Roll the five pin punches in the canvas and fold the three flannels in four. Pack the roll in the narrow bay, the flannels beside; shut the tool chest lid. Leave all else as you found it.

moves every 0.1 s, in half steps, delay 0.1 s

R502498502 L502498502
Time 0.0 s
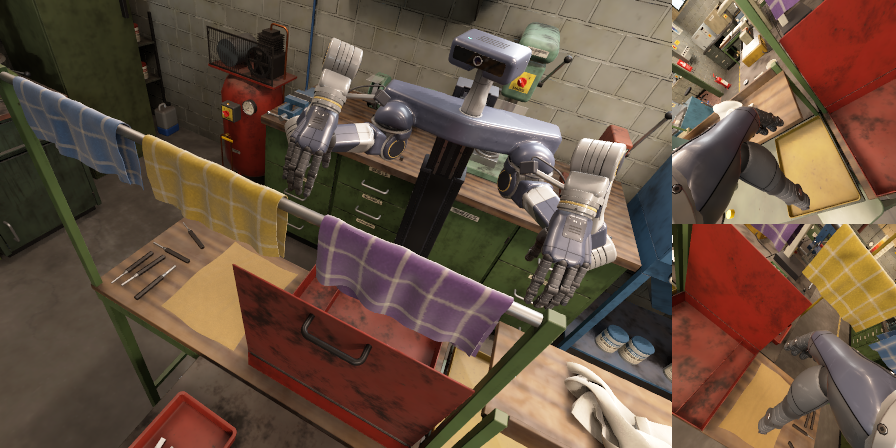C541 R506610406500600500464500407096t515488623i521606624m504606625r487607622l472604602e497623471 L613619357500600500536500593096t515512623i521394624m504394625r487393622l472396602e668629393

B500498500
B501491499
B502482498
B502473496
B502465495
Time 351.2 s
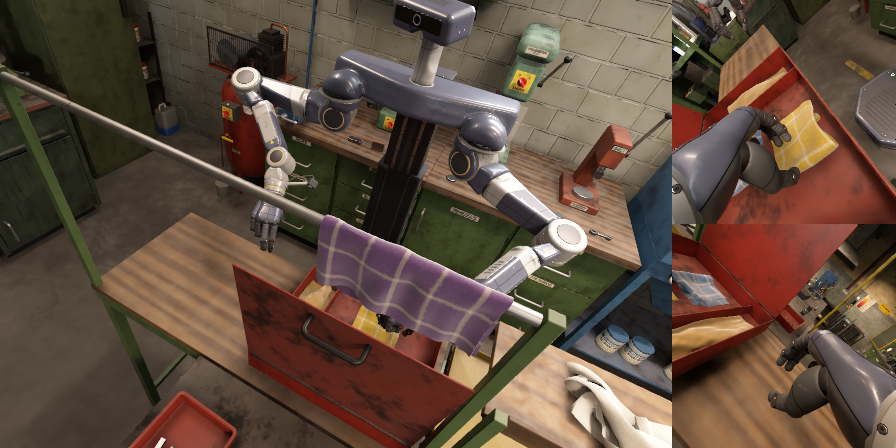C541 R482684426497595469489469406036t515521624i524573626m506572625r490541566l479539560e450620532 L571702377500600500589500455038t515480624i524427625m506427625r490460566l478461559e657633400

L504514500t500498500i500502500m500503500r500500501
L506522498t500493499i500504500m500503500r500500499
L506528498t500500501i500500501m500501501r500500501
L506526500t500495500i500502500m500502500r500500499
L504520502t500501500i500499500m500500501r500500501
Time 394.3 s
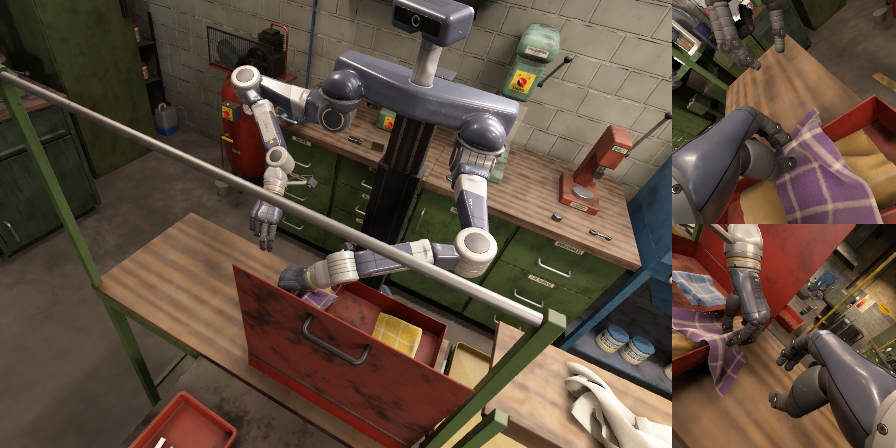C541 R481684426497595469488469406036t514521624i524572625m506573625r490540566l478540559e450619532 L502704398497600502589503455007t515465626i525443627m506443627r490460566l478461559e601638390

Lt500494498i499506498m500503498
Rt505502501i500504500m500501500 Lt500488497i498509497m499506497r500500499
Rt529516498i501523499m500512502r500499506l501499502 Lt501484495i497511496m499508496r500500497l501499498
Rt548536485i502545491m500532503r498508533l500498514 Lt501482494i497512496m499509496
Rt546554468i502554481m499564488r495550553l492521540 Lr500500497l501499497
Rt519561457i501541478m498563477r492594530l481565536 L504502500r500500497
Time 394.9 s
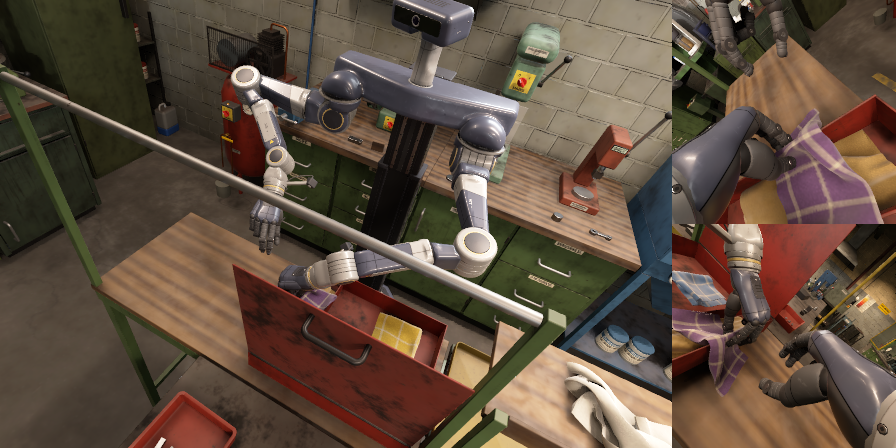C541 R481684426497595469488469406042t555545617i525607621m507597629r490542590l479537569e450619532 L502704398497600502589504455005t515464626i525444627m506444627r490459563l479460557e601638390

Rt494549463i501522484m498544474r494593495l481578511 Ll500500498
Rt486527480i500509492l485557487 Lr500500497l500500498
Rt490508497i499500501m499504495l495522486 Ll500500498
Rt497493507i494481515m499479515r501495504l498504496 Lr500499497l500499498
Rt494479512i490449526m499432522r503451521l503480512 Lr500499497l500499498
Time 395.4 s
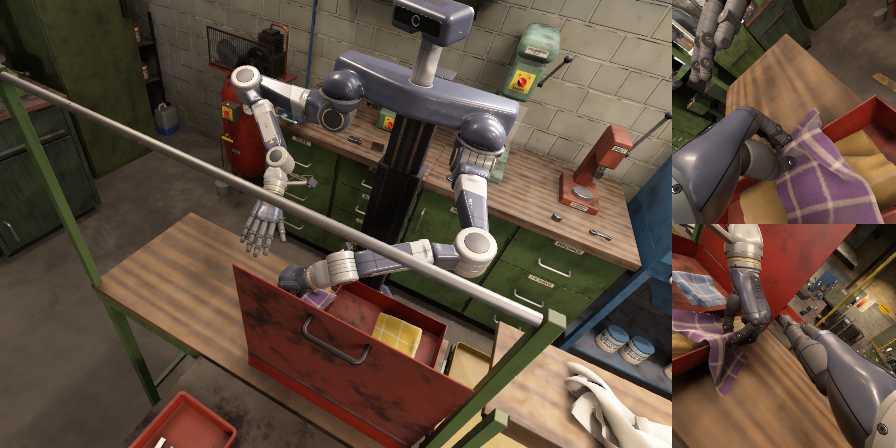C541 R481684426497595469488469406029t559601577i526638604m504652604r482643600l457618589e450619532 L502704398497600502589504455005t515464626i525444627m506444627r490460559l479460554e601638390

Rt482466510i492422519m501401490r506409501l513439509 Ll500499498
Rt468459500i497435507m503420454r507413461l519427482 Lr500499498l500499498
Rt466458497i501461498m502462453r505451451l515447460
Rt467456494i501486498 Lr499499499
Rt470458492i501493498m500499495l503497486 Lr499499499
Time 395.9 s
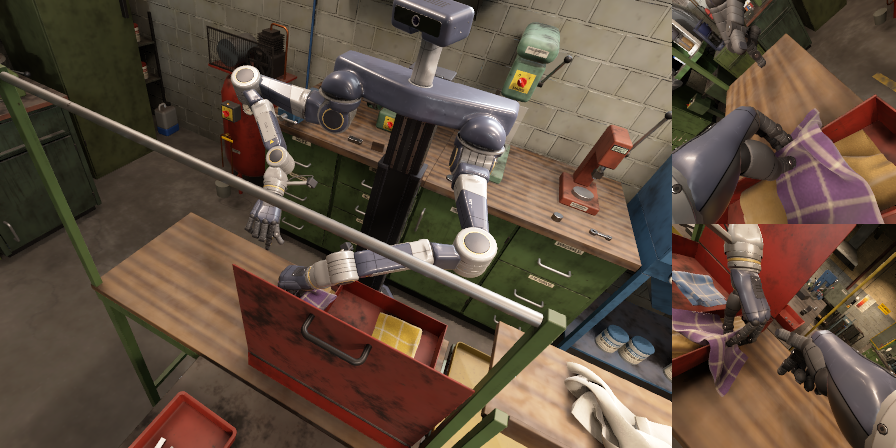C541 R481684426497595469488469406000t552587590i515559627m506544578r490540574l477539570e450619532 L502704398497600502589504455005t515464626i525444627m506444627r490458556l478458551e601638390

Rt472460491i501494499m500500498r500500494l501499494
R508500498t473460491i501494499r500501495l500500496
R520502493494500502500t486458485i501495499l500501497
R534504487486500503500i500498500
R543508480482502503500t491484501i500502501
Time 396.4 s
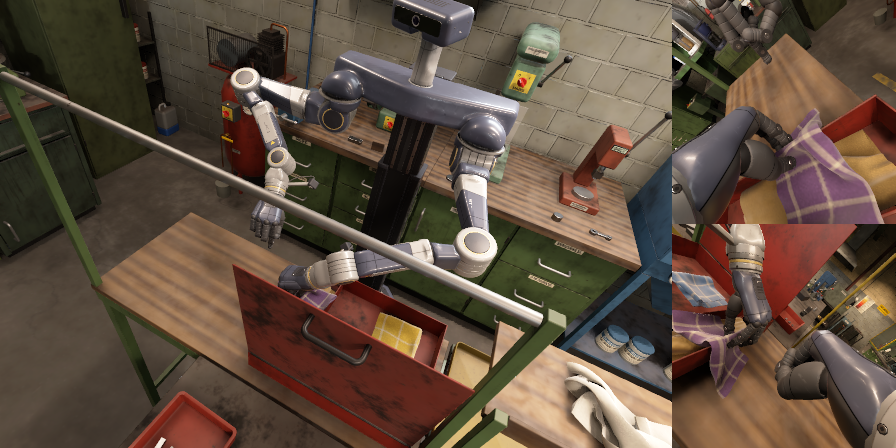C541 R484685425496594466489466407000t531559582i518542622m506544574r490540566l478538560e450627533 L502704398497600502589504455005t515464626i525444627m506444627r490457556l478458551e601638390

R549508476478502503500t491487500i499503501e524616495
R553508474478502503500t492487499i499505502e536614495
R551512474478502503500e544608494
R549516474480502503500t491488500e550600492
R547516474482502503500e554590490
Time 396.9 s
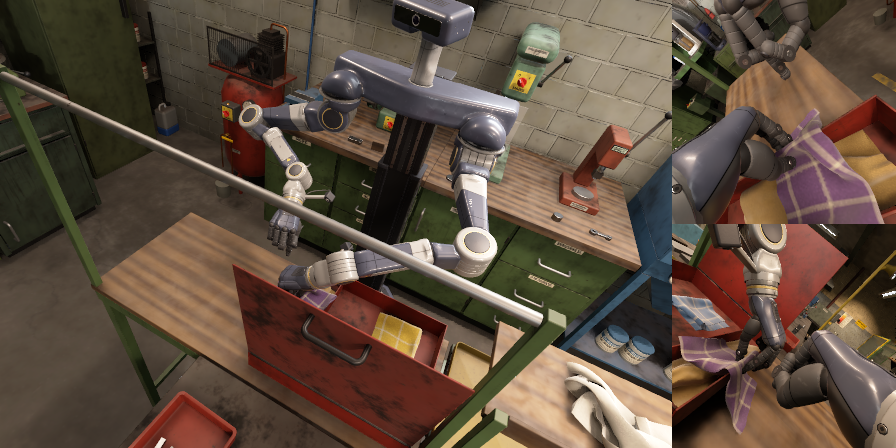C541 R496688417493585448488448416000t531557582i519536619m506544574r490540566l478539560e460657531 L502704398497600502589504455005t515464626i525444627m506444627r490457556l478458551e601638390

R545516472482502503500e556580488
R541516474484502503500e552564490
R533512481488502502500e542546492
R522506489492500502500e528528495
R512502496
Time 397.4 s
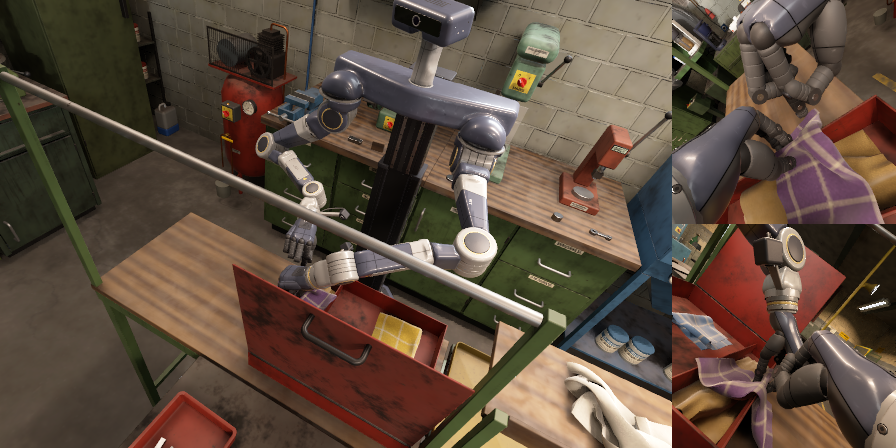C541 R506691410490577437488436424000t531557582i519536619m506544574r490540566l478539560e473673529 L502704398497600502589504455005t515464626i526444627m506444627r490457556l478458551e601638390

R504500500
hold
hold
R502502496498502500500
R500504488494504500500
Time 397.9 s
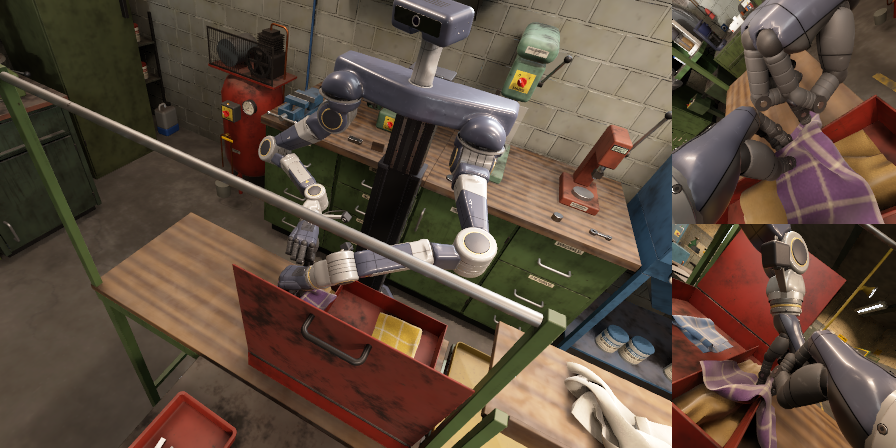C541 R507692409490576436488435425000t531557582i519536619m506544574r490540566l478539560e473674529 L502704398497600502589504455005t515464626i525444627m506444627r490457556l478458551e601638390

R497508480492504502500
R495510478490506502500
R495512482490506502500
R495516486494504500500
R496522490
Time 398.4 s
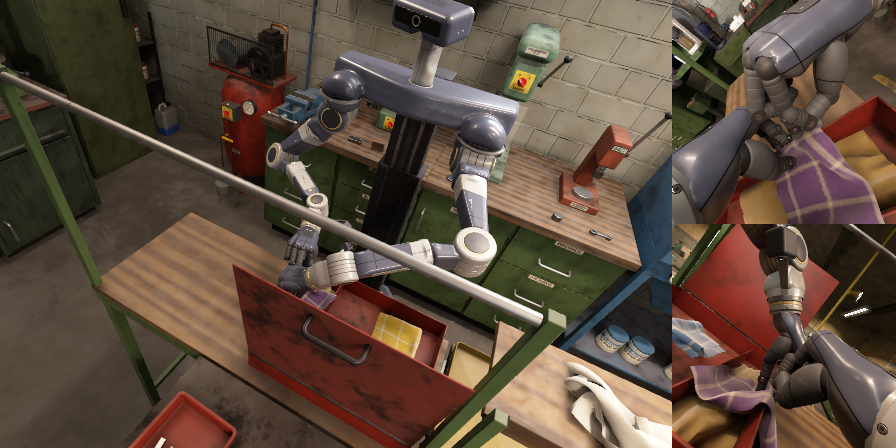C541 R506693405486570430486429431000t531557582i519536619m506543574r490540566l478539560e481680529 L502704398497600503589504455005t515464625i526444627m506444627r490457556l478458551e601639390

R496524492
R498516500
R504510510
R509506516502500500500
R511502522i498510504e482486505
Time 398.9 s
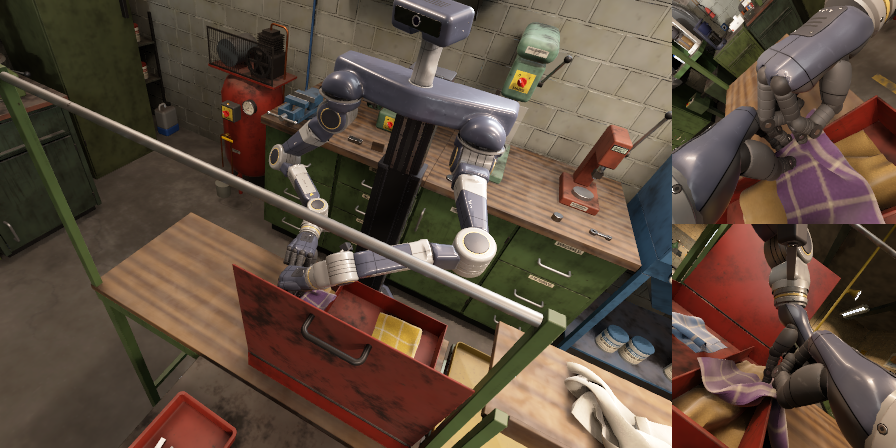C541 R506697406485571431485429431000t531557582i519536619m506544574r490540566l478539560e482680530 L502704398497600502589504455005t515464625i526444627m506444627r490457556l478458551e601639390

R511500522i498512505e476482501
R511500520i498511505e478484499
R513498520i498509504e482486499
R513498520e482486499
R513498520i499508503e482488497
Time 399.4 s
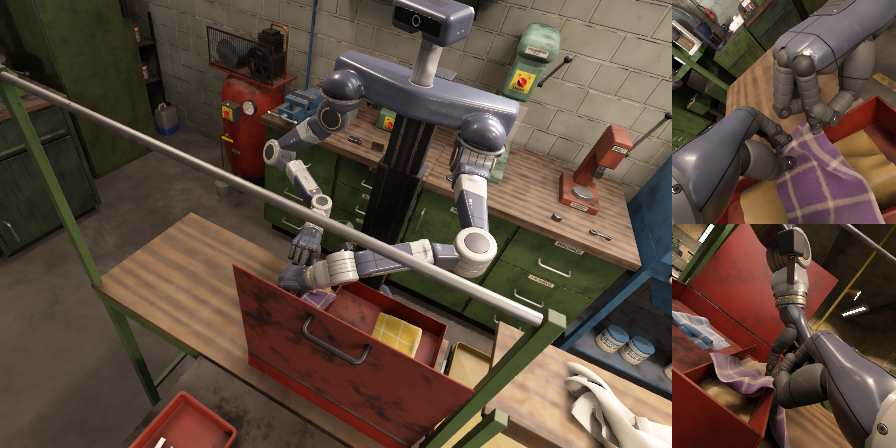C541 R509697411486571431485429431000t531557582i520535619m506544574r490540566l478539560e476675530 L502704398497600502589504455005t515464625i526444627m506444627r490457556l478458551e601638390

R513498520i498508504e484488497
R511496520e488490500
R509492518
R505482516i498508504
R500476512
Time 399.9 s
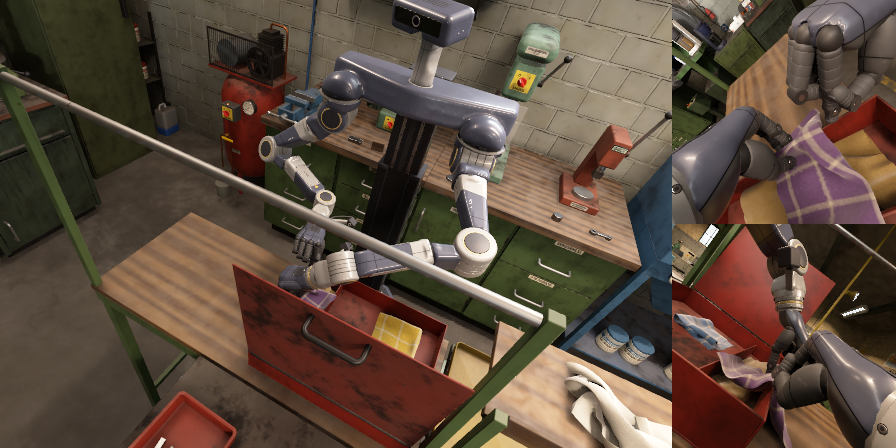C541 R511695416486571431485429431000t531556582i519537620m506544574r490540566l478539560e472672531 L502704398497600502589504455005t515464625i526444627m506444627r490457556l478458551e601638390

R500478508
R500482506
R502490504
hold
hold
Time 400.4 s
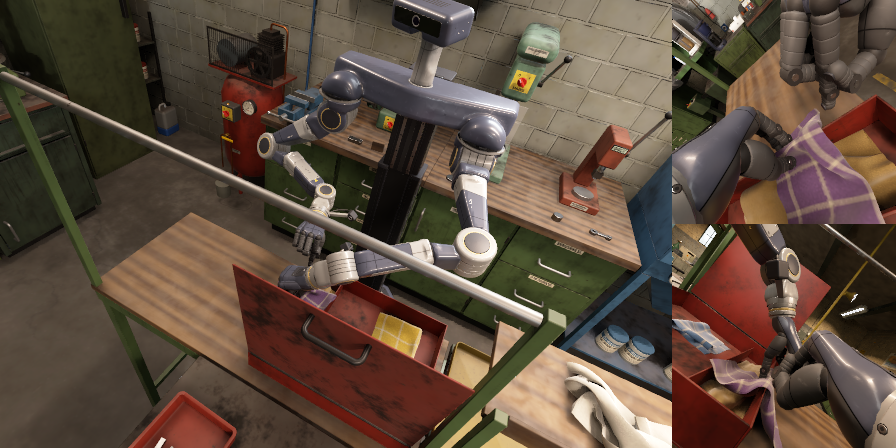C541 R510692417486571431485429431000t531555582i519537620m506544574r490540566l478539560e471671532 L502704398497600502589504455005t515464625i526444627m506444627r490457556l478458551e601638390

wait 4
R500500490
R493502478
R489504466
R486502456
R484504455
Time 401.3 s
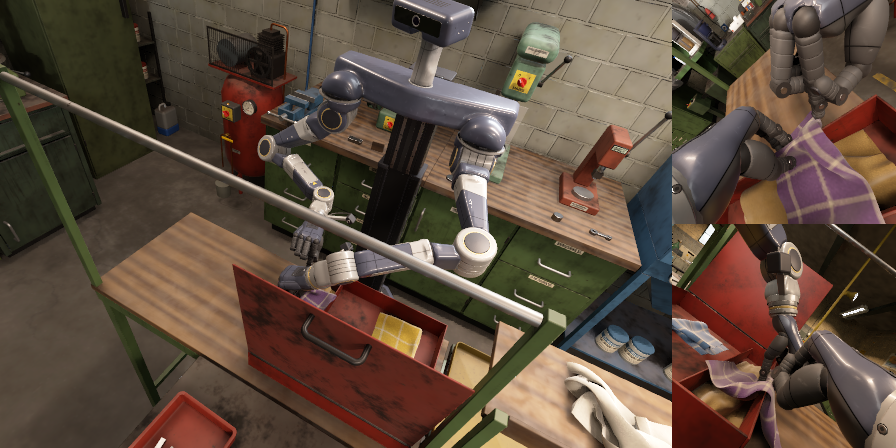C541 R508692410486571431485430431000t531555582i519537620m506544574r490540566l478539560e473674528 L502704398497600502589504455005t515464625i526444627m506444627r490457556l478458551e601638390

R486506458
R491512472
R493518484
R494524490
R494522494
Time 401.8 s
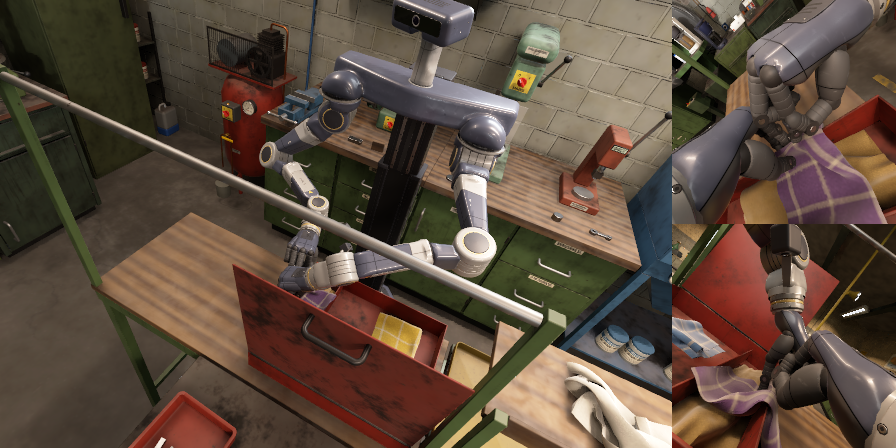C541 R506695404485570430486429431000t531555582i519537620m506543573r490540566l478539560e475677524 L502704398498600503590504456005t515463625i526443627m506443627r490457556l478458551e600639390

R496518496m500501501
R498514496
Ri498509504r500501502
Ri498510504
Ri498511504
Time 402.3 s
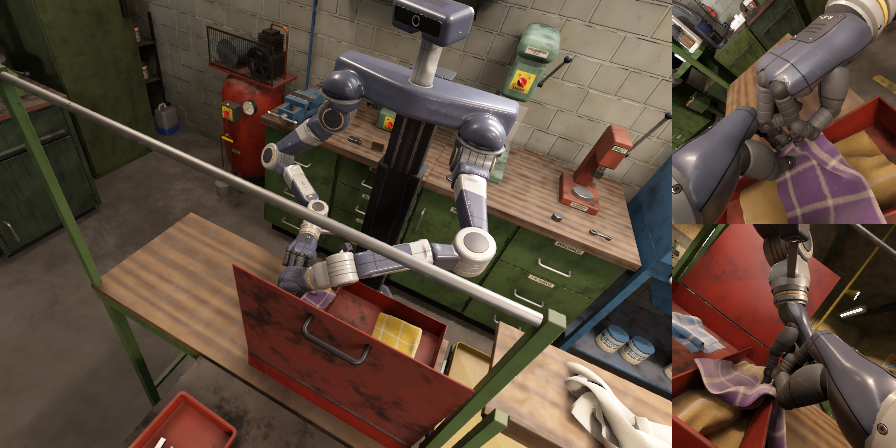C541 R505697404485570430485428432000t531556582i519537620m506544574r490539565l478539560e476677525 L502704398497600503590504456005t515463625i526443627m506443627r490457556l478458551e601639390

Ri498513505r500502502
Ri497515506 Lt502484495
Ri497517507r499502503
Ri497518507
Ri497519507
Ri497520506r500502503
R502504498i496520506
R502504500i496521506
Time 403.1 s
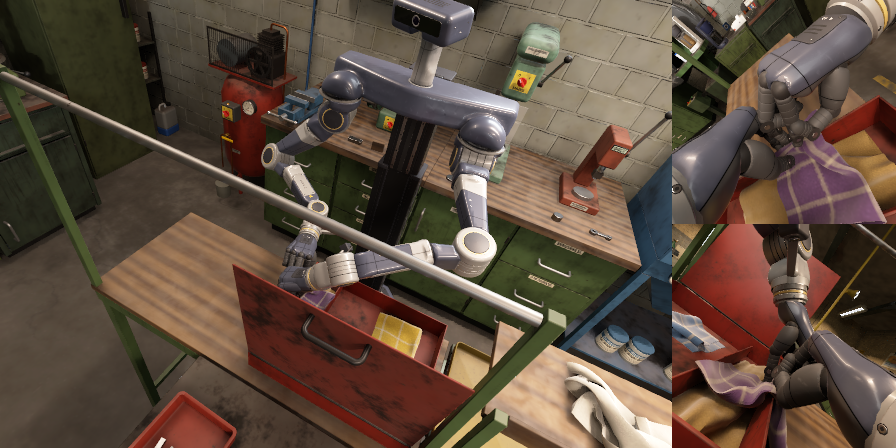C541 R505698404485570430485428432000t531556582i519540622m506544575r490540566l478539560e476677525 L502704397497600504590504456004t514462625i526443627m506443627r490457556l478458551e601639390

R504504504i496522506
R506504510
R509502514i496523506
R511500516i496524506
R511500518i496525506r500499499
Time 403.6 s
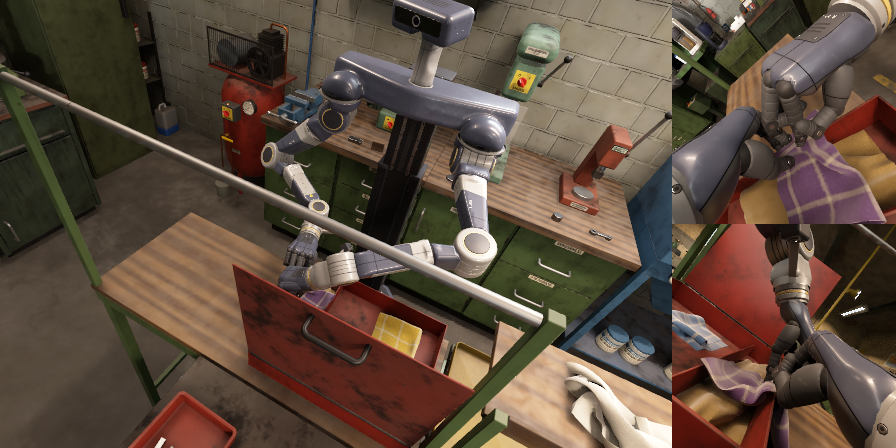C541 R506698405485571431485429431000t531557582i518542622m506544575r490542568l478539560e475676526 L502703398497600502589504455004t514462625i526443627m506443627r490457556l478458551e601639390

R509498518i496526506r500499498
R509500516
R506500512
R506500508i497515505
Ri498513504
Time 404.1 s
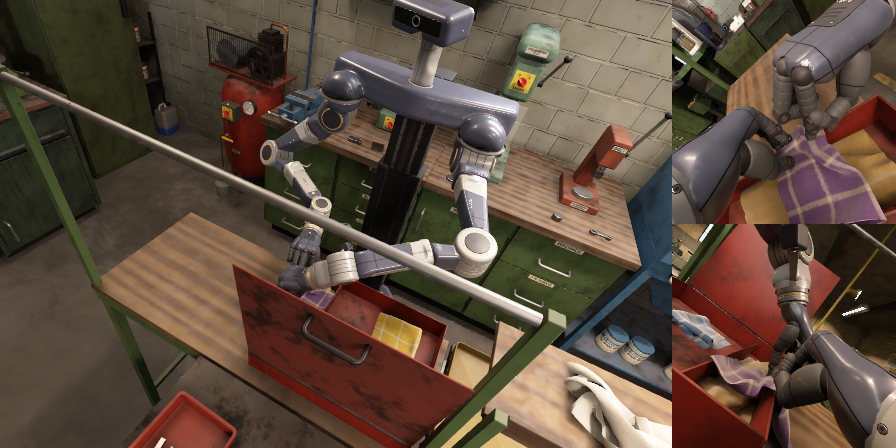C541 R508698409486571431485429431000t531557582i518542622m506544575r490541566l478539560e474675528 L502704398497600502589504455004t514462625i526443627m506443627r490457556l478458551e601638390

Ri499508503
Ri498511504
Ri498513505
Ri498513505
Ri497514505
Ri497516505
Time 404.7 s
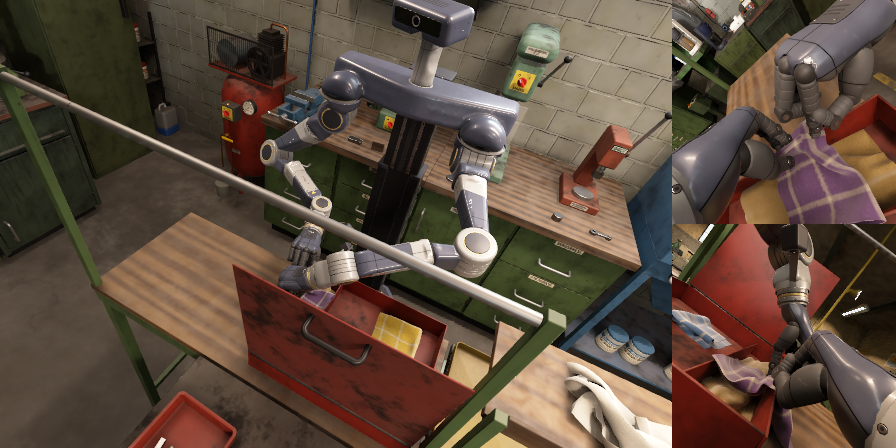C541 R508699409486571431485429431000t531556582i519539621m506544575r490541566l478539560e474675528 L502704398497600502589504455004t514462625i526443627m506443627r490457556l478458551e601638390

R502500502i497517505
R502502502i497519506
R504504506i496522507
R506506512t493489499i496524508
R507506514i496525508
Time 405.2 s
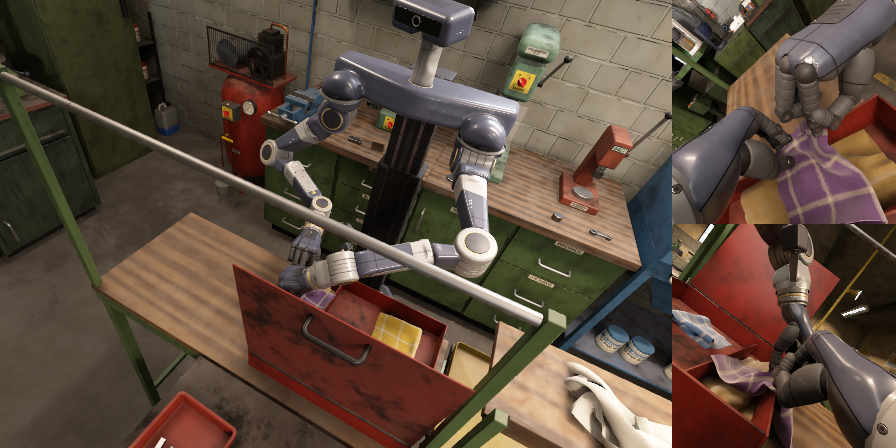C541 R508699410486571431485429431000t531558583i519538621m506544575r490541566l478539560e474675528 L502703398497600502589504455004t514462625i526443627m506443627r490457556l478458551e601638390

R509504516i496525507
R509502514t493489498
R506502512t493489499i496522505
Ri496523505
R502500504i496523505
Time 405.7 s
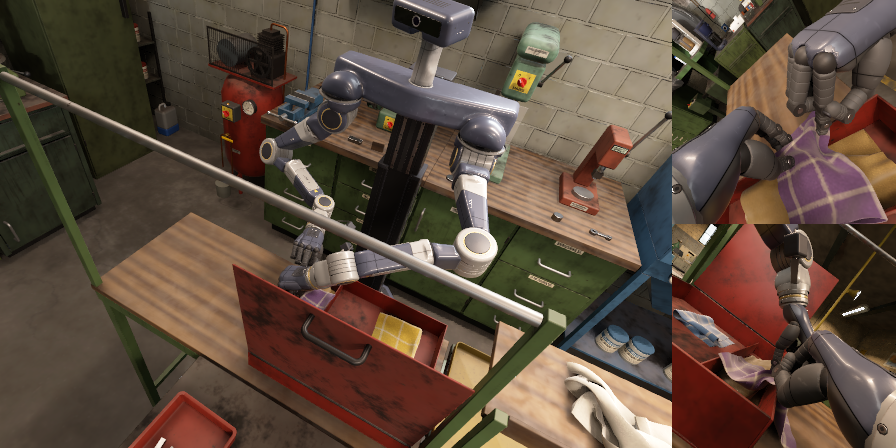C541 R510699413486571431485429431000t531558583i518546624m506544575r490541566l478539560e474674529 L502704398497600502589504455004t514462625i526443627m506443627r490457556l478458551e601638390

Ri496523505
Ri496523504
hold
Ri497522504
Ri497523504
R502496500
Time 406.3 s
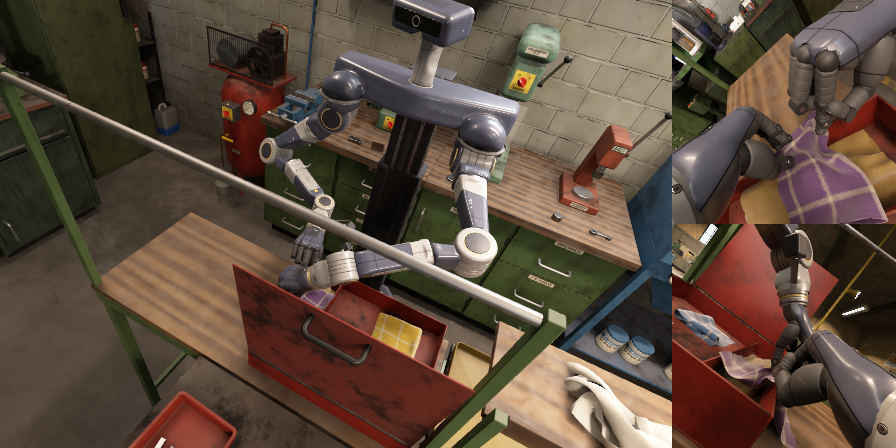C541 R510700413486571431485430431000t531558583i517548625m506544575r490541566l478539560e474674529 L502704398497600502589504455004t514462625i526443627m506443627r490457556l478458551e601638390

R502494500i497522504
R502488500i498515503
R500484500i499504501
R498482502i500501500e502498506
R496480504504500500500t493490498i500502501
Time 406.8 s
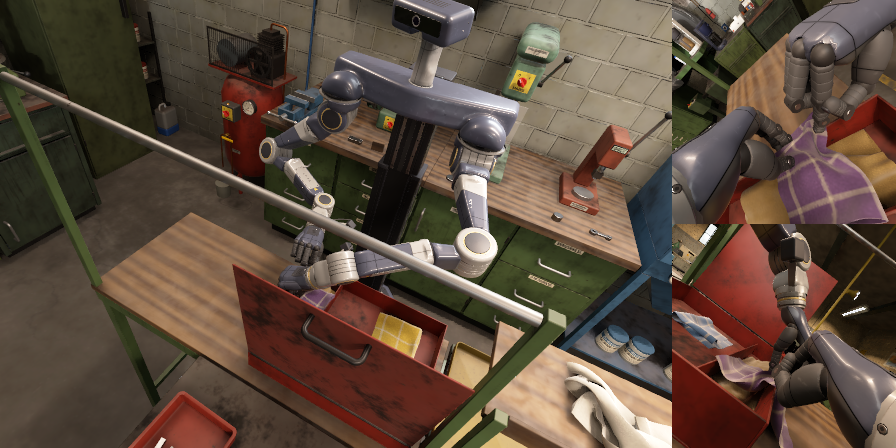C541 R510697413486571431485430431000t531556583i518544623m506544575r490541566l478539560e474673530 L502704398497600502589504455004t514462625i526443627m506443627r490457556l478458551e601638390

R486474511510498498500t492491499i500502501
R477466515516496497500
R469464517520496497500t492491499i499504502
R465464519522496497500
R453468524524494495500
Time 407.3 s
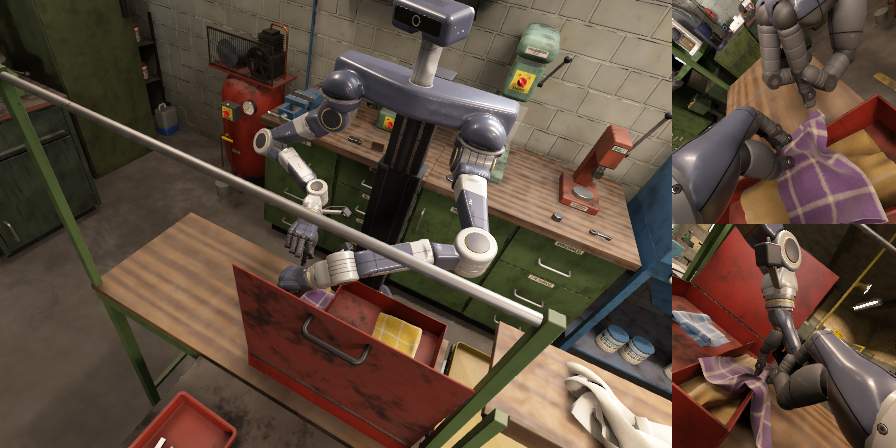C541 R503689417489580441486440422000t531555583i519538621m506544575r490541566l478539560e463662531 L502704398497600502589504455004t514462625i526443627m506443627r490457556l478458551e601638390

R441474528524494495500
R435478531526496497500i499506503
R433480531526496497500
R443482524522496497500i499506503e472354499
R457486518518498497500e486382493 Le498502500
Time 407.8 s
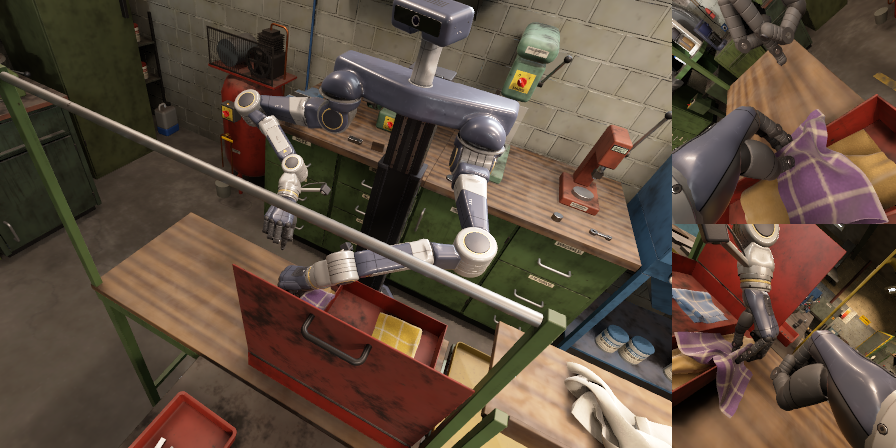C541 R486683425495592460488460409000t531554583i519539621m506544575r490541566l478539560e450626534 L502703398497600502589504455004t514462625i526443627m506444627r490457556l478458551e601638390

R476490509510498498500e496430492
R494496504
R500498502
hold
hold
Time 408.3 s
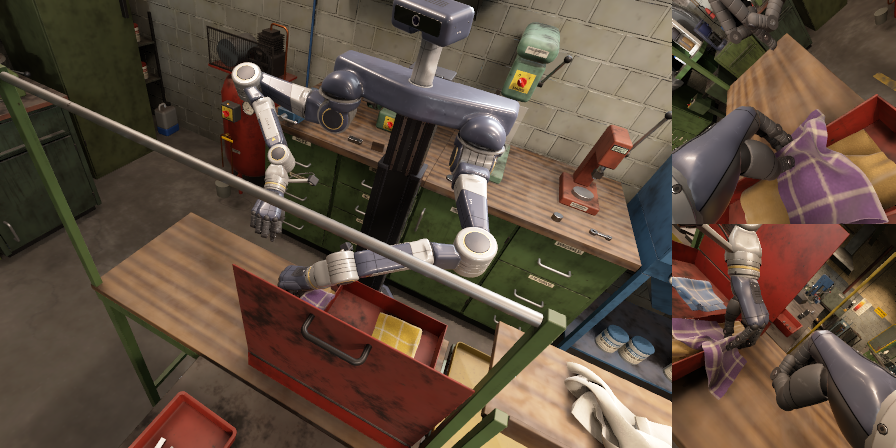C541 R482682427497594466489466407000t531554583i519536619m506544575r490541566l478539560e450617533 L502704398497600502589504455004t514463625i526444627m506444627r490457556l478458551e601638390

L506502504
L506498504
L506492502
L506488502
L506486502
L506486502
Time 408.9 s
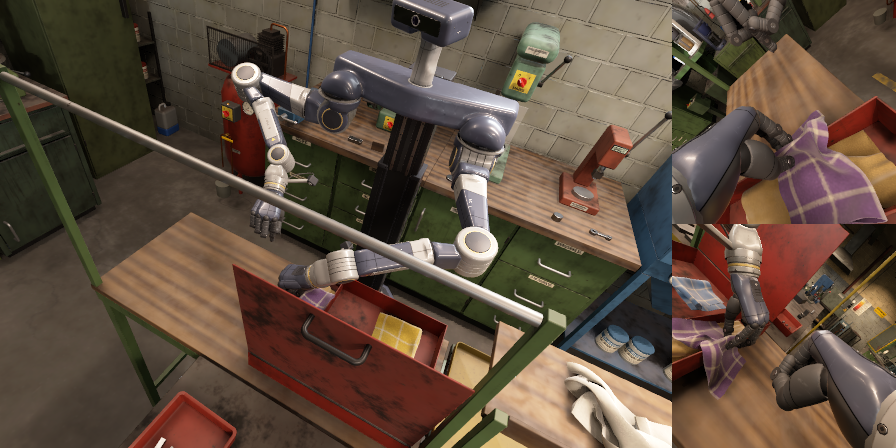C541 R482682427496594466489466407000t531554583i519536619m506544575r490541566l478539560e450617534 L502702398497600502589503455004t514462625i526443627m506444627r490457556l478458551e601637390

L504486500
L504486500
L504486500
L504486500
L506488500
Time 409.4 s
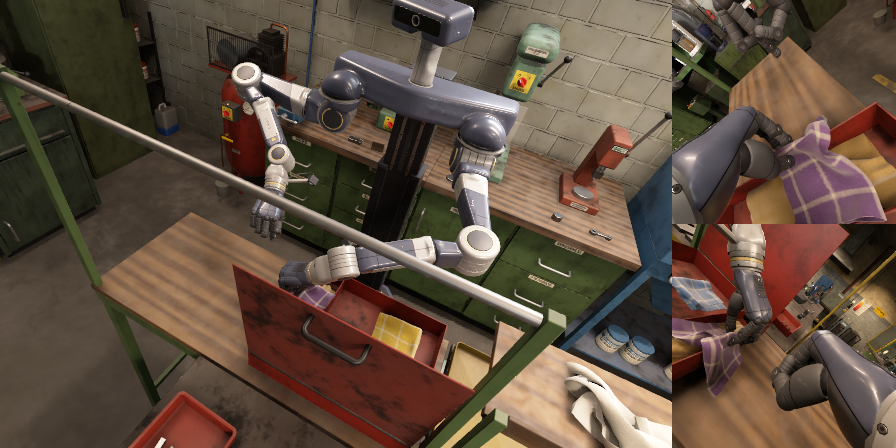C541 R482682427496594466489466407000t531554583i519536619m506544575r490541566l478539560e450617533 L502699398497600502589503455002t514461625i525445627m506444626r490457556l478458551e602636389

L506488498
L504490498
L504496500
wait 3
L508492500t502483494i496511496m499509496
L510484498t503478491i496514495m499512494
